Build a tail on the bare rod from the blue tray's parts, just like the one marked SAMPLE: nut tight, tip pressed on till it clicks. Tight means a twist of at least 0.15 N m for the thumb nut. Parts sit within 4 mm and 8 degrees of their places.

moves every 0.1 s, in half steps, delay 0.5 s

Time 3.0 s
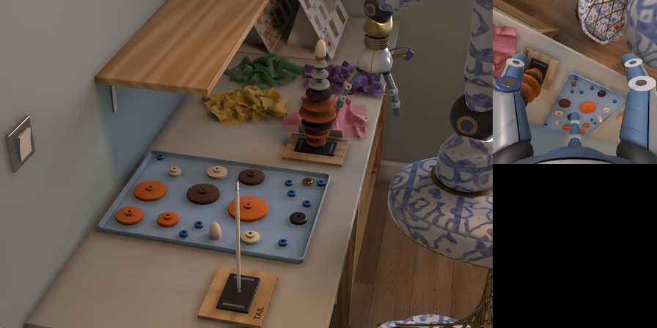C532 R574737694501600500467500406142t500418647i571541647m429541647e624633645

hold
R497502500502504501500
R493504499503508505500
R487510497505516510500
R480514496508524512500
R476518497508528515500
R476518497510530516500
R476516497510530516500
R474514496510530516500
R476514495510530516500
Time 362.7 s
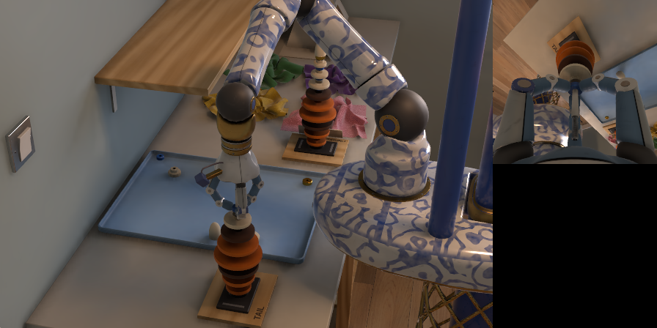C532 R490739579499600499481501598016t500484632i515508632m487507631e522647648

Rt500498500i501501500m498501500
Rt500497500i502501500m498501500
Rt500497500m498502500
Ri502501500m498502500
Rt500498500m498502500
Ri501501500
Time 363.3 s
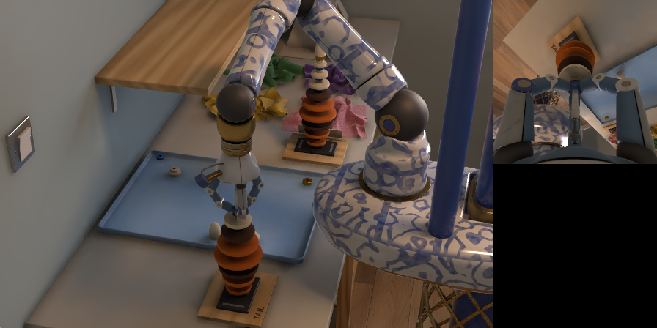C532 R490739579499600499481501598018t500483632i516508633m485507632e522647648

Rm498501501
hold
hold
R501484498m501500500
R501464498
R500438500m501500500e520482504
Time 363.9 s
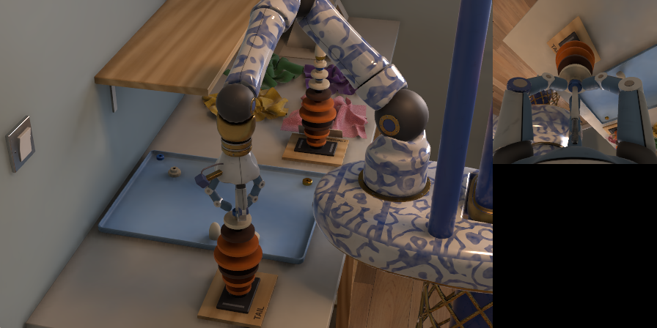C532 R490739579499600499481501598026t500479632i518510633m482510632e522647648

R498418499e523480504
R498412499e526480501
R499416502e525480498
R504432517e528484511
R510454538e533490526
R514482563e540498546
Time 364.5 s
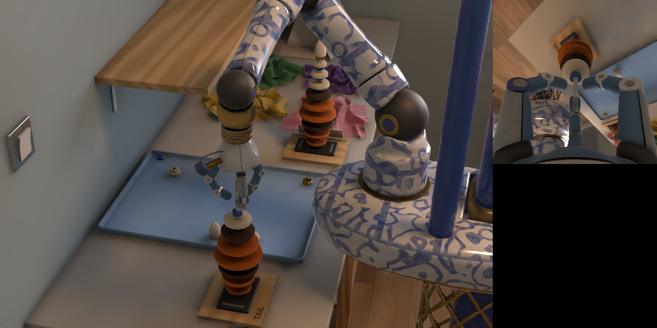C532 R490730579499600499481501598026t500479632i518510633m482510632e525644648

R517506581503502500500e542508558
R515524583
R515538574501504498500
R515554561501508498500e528518543
R513568552500510500500e517518536
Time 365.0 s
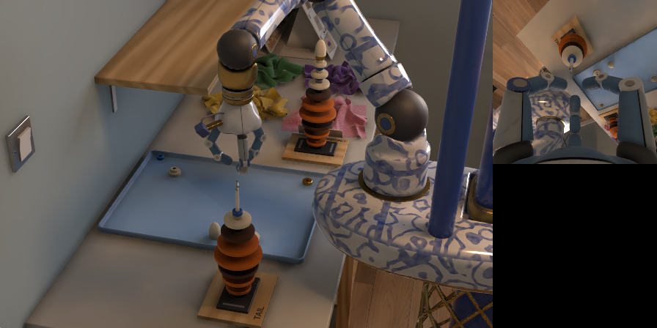C532 R491712584499600499481501598026t500479632i518510633m482510633e532640651

R507574543500512500500e510518528
R505574539500512500500e506516521
R505574539500512500500e504518520
R506574545502512501500e504518520
R507578546502512501500e503520521
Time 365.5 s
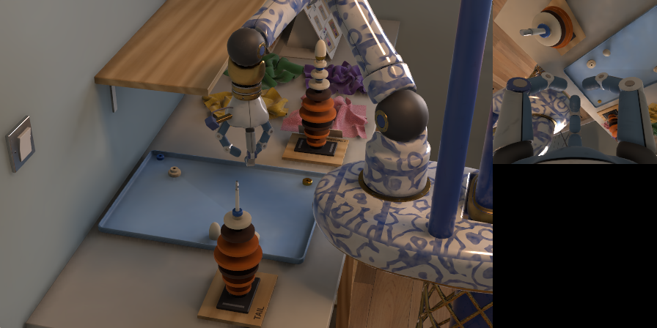C532 R495724605499600499487500599026t500479632i518510633m482510633e543644667

R507580543500512500500e500522521
R508576542500512500500e498522520
R508574542500512500500e497524519
R504574538502510501500e491528516
R501576530502508501500e481534515
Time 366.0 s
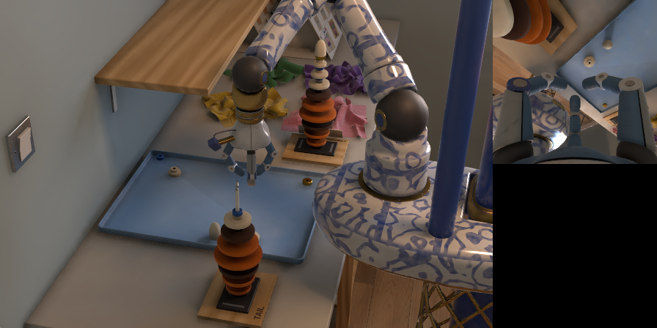C532 R496742615499600500497500600026t500479632i518510633m482510633e544648672

R496578523e473538513
R494578519e468544512
R493580517e468550512
R494580516e470550510
R495566512e475542507
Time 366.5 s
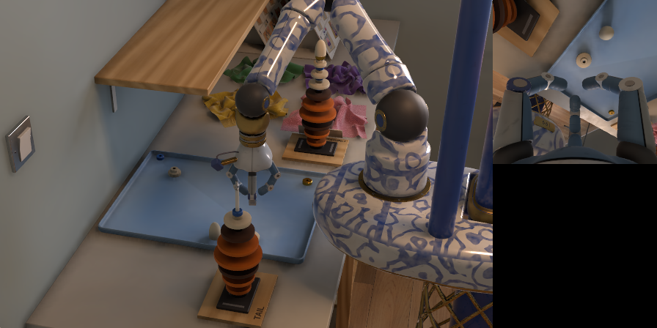C532 R498763625499600500507500600026t500479632i518510633m482510633e543655677

R498546506e480532504
R499522502
hold
R501500498
hold
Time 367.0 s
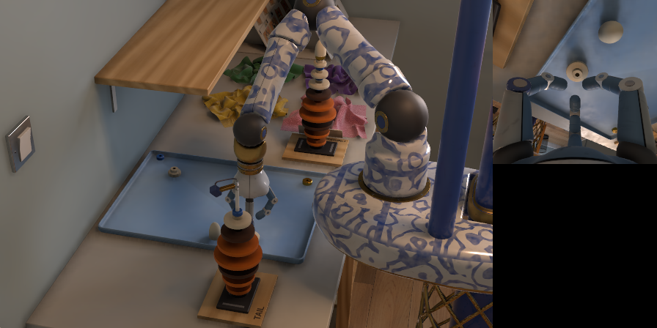C532 R497784630500600500508500600026t500479632i518510633m482510633e534668680

hold
R500504500
R500510500
R500512500
R500512500
